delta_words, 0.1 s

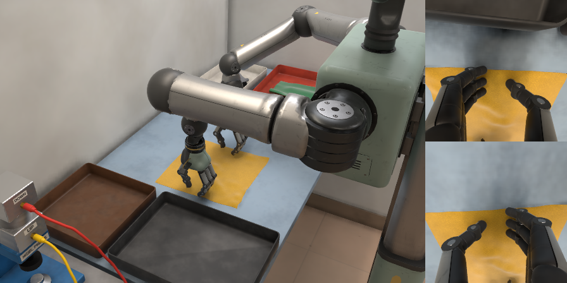R 61 907 1301, 0 100 0, 89 0 -46, 34, tips 0 -27 145, 23 25 147, 0 25 147, -23 25 147. L -52 908 1080, 0 100 0, -89 0 46, 34, tips 0 27 145, 23 -25 147, 0 -25 146, -23 -25 147. Base. Camera 933, 0 56 83, 100 0 0

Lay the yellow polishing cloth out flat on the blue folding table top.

R right 1 down 4 away 1 tipaway 0 open 1t500500500i500500500m500500500r500501500 L right 1 down 4 near 1 open 1t500499500i500500500m500499500r500500500 B500500500
